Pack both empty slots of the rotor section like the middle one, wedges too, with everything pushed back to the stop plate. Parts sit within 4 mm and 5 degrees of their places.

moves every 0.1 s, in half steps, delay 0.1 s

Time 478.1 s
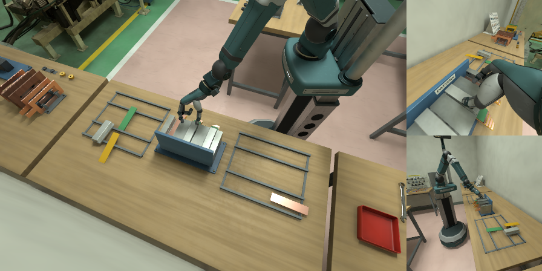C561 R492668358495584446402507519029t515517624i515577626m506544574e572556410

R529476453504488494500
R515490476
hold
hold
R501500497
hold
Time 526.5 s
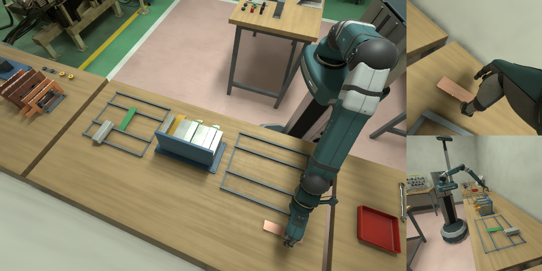C561 R579698259503600497457498410043t515507620i515588623m506543574e612587349

Rt500505492i500497493
Rt500501499i500500501
Rt500506499i500496501m500500498
Rt500500501i500498499m500500499
Rt500504500i501494497m500500498
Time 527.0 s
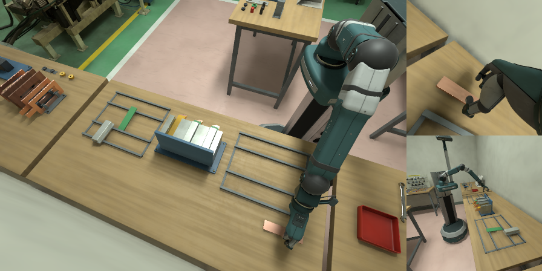C561 R579698259503600497457498410029t516516609i516578611m506543574e612587349

Rt500508499i501492496m500500497
Rt500499498i500502499m500500501
hold
hold
hold
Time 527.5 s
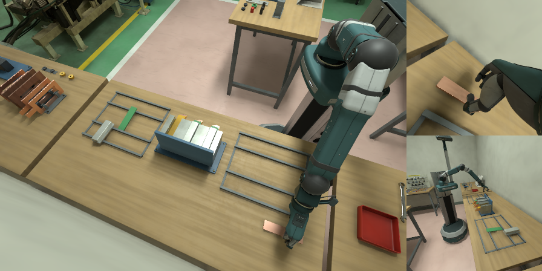C561 R579698259503600497457498410025t516519607i516575607m506543573e612587349

Rt500499500
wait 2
B500500495
B500500481
R498500501499502498500 B500500464
B500500455
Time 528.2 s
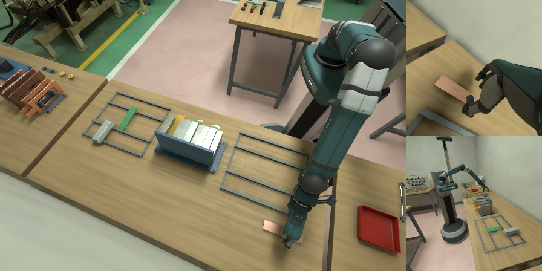C561 R576698260502600497455498411028t516517607i516577608m506543574e611587350

R499500503 B500500461
B500500478
R504498499 B505500494
B516500500
B530500499
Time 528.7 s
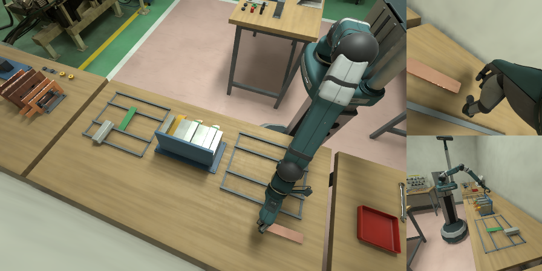C561 R560698270503600496445498416028t516517607i516577608m506543574e603587355

B543500496
R496502501 B553500495
B561499495
B565499496
B567499497
